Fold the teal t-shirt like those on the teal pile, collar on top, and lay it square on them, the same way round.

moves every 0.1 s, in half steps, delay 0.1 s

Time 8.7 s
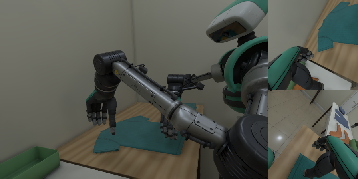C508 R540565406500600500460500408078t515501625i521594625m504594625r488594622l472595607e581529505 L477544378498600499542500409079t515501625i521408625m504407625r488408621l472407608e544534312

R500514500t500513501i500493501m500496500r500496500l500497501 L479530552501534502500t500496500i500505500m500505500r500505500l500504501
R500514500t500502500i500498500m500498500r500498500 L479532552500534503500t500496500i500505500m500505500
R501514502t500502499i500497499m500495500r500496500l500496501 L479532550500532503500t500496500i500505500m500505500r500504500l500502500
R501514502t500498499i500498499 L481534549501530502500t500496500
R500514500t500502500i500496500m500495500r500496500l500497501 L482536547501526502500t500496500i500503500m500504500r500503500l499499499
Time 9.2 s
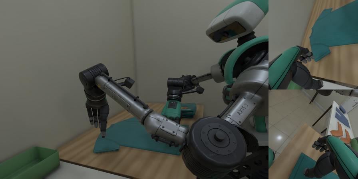C508 R540569406500600500460500408068t515506625i521590625m504589625r488589622l472590609e582531505 L471553392497600499512500401065t515494625i521415625m504414625r488414621l473416610e534539327

R500512500t500506500i500496500m500498500r500497500 L484538546501524502500t500496500m500502500l499498499
R500512500t500515499i500492500m500496499r500496500l500497500 L485538543500522503500t500496500i500502500r500503500l499499498
R500512500t500502500i500496500m500497500 L485536541500522503500t500484498i500509499m500505499l499499498
R501512502t500507499i500494500m500495500r500496500l500496500 L487536539501522502500t500497500i500503500m500503500r500503500l499498498
R501512502t500496500i500499500m500498500r500498500l500498500 L488534538500520500500t500494500i500504500m500503500l500500499
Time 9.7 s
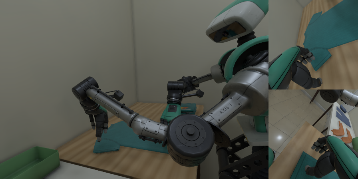C508 R540573406500600500460500408052t515515624i521582625m504583625r488584622l472586609e582533505 L466563404496600501489500401048t515483624i521421625m504419625r488418621l473417609e529540340

R501512502t500499500i500498500m500498500r500498500l500497500 L489534535500518500500t500504500i500498500r500502500l500502500
R500510500m500498500r500498500 L489532533500518503500t500502500i500499500
R500508500t500501500i500498500r500497500l500498500 L490530530500516503500t500502500i500499500m500501500r500502500l500502500
R500508500t500503500m500500501 L490528527501516502500i500501500
R500508500t500509499i500496500m500499500r500498500l500498500 L490526524501514502500i500500501r500502500l500502500
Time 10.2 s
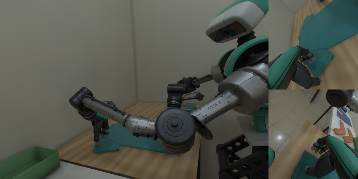C508 R540576406500600500460500408050t515514624i521579625m504580625r488580622l472582609e583534505 L463572413496600501473500404049t515485624i521421625m504421625r488420622l473418609e526539351

R500508500t500502500i500499500 L492522523501512502500t500495500i500502500m500501500l500501500
R502506499t500507499i500495499m500496499 L494518519500510500500t500499500i500501500m499500500
Rt500496500i500501500m500498500 L497510510500506500500m500501500
L500504503
Rt500495501
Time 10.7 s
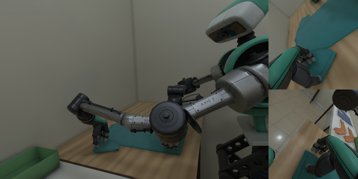C508 R540577406500600500460500408042t515519624i521576625m504577625r488579622l472580609e583535505 L462577418496600502464500407046t515484624i521422625m504422625r488422622l472420609e524537357

hold
hold
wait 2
L499498498
hold
hold
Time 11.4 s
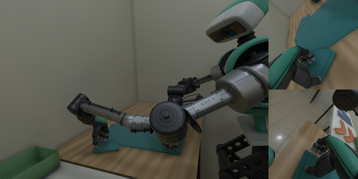C508 R540577406500600500460500408047t515516625i521578625m504578625r488579622l472580609e583535505 L461577418495600502464500407047t515484624i521422625m504422625r488422622l472420609e524537357

hold
R500504500 L501502502
R500508500 L501508502
R500512500 L503514500
R500514500 L503514500
R500514500 L500512500
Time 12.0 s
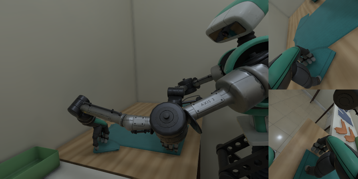C508 R540580406500600500460500408047t515516625i521578625m504578625r488579622l472580609e584536505 L462580418495600502464500407047t515484624i521422625m504422625r488422622l472420609e525538358

R500510500 L500510500
R500506500 L500506500
R500504500 L500506500
R500506500 L500506500
R500506500 L502506499
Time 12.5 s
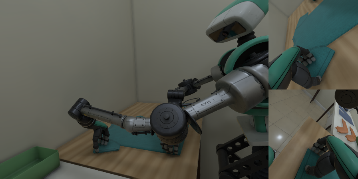C508 R540582406500600500460500408047t515516625i521578625m504578625r488579622l472580609e584537505 L462582418495600502464500407047t515484624i521422625m504422625r488422622l472420609e525538358

R501506502 L500506500
R503508500 L500506500
R500508500 L500508500
hold
hold
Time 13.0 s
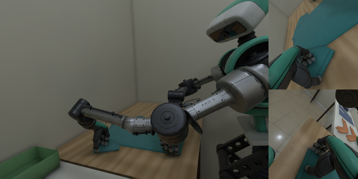C508 R540582406500600500460500408047t515515624i521578625m504577625r488579622l472580609e584537505 L462582418495600502464500407047t515484624i521423625m504423625r488422622l472420609e525538358

R500506500500500500500t500501500
Li501499500
hold
Rt501501500 Lm499499500
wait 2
Rm499501500 L499506498502502499500i500499501
L499506498503502498500
